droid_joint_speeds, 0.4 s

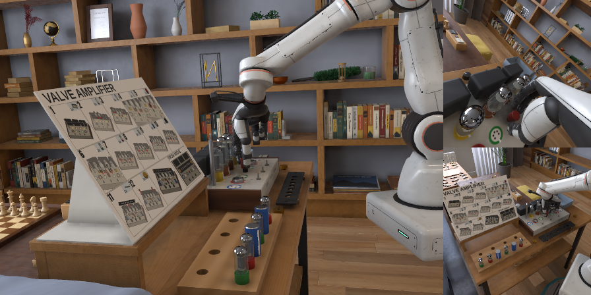R joints 15 4 117 -62 67 81, 499 -247 877, 0 0 -100, -1 -100 0, 31, tips 21 40 177, 34 93 178, 9 93 178, -14 57 93, -30 56 84. Torso joints 377. Base. Camera 700 1028 1178, -10 -98 -20, -99 12 -6

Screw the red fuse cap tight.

[0.00, 0.00, 0.00, 0.00, 0.00, 0.00, 0.88, 0.000, 0.019, 0.000, 0.000, -0.024, 0.000, 0.000, -0.018, 0.000, 0.000, 0.000, 0.000, 0.000, 0.000, 0.000, 0.000, 0.000, 0.000, 0.000]
